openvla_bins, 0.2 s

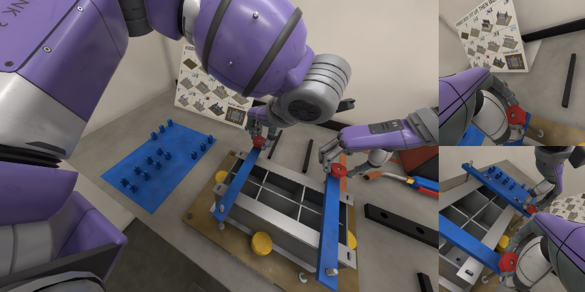R 281 54 351, 1 70 71, -88 -33 33, 31, tips 15 23 124, 24 68 125, 6 70 125, -10 40 66. L 114 -16 420, -1 69 72, 27 70 -66, 29, tips 15 -25 124, 24 -69 126, 6 -69 125, -10 -40 65. Base. Camera 436, 0 -70 -71

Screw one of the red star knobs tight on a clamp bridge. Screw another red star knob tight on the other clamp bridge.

128 128 128 128 178 178 36 129 138 126 128 123 127 128 123 127 128 128 125 128 128 128 126 177 178 35 128 125 127 128 130 127 128 130 127 128 128 127 128 128 128
